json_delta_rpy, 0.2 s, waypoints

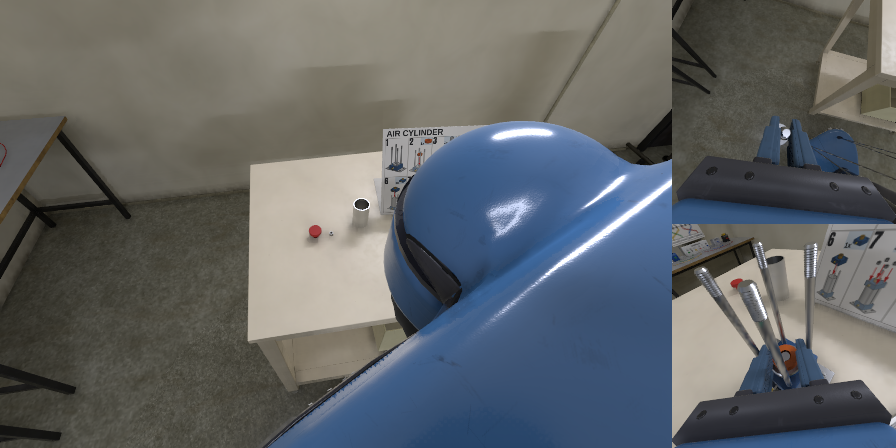R 243 -655 60, 88 9 -47, 10 -99 0, 33. L 421 318 173, 47 -33 -82, -58 -81 0, 15. Base. Head -48 52. Camera 81 -54 877, 41 -46 -79, -74 -67 0

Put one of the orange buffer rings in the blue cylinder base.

{"right": {"position": {"x": 0.1, "y": 0.0, "z": -2.3}, "grip": 0.51}, "left": {"position": {"x": -0.3, "y": -0.9, "z": 1.3}, "rotation": {"roll": 0.0, "pitch": -0.1, "yaw": 0.0}, "grip": 0.00}, "base": {"forward": -0.1, "left": -0.1, "turn_left": 0.0}, "head": {"pan": 0.1, "tilt": 0.0}}
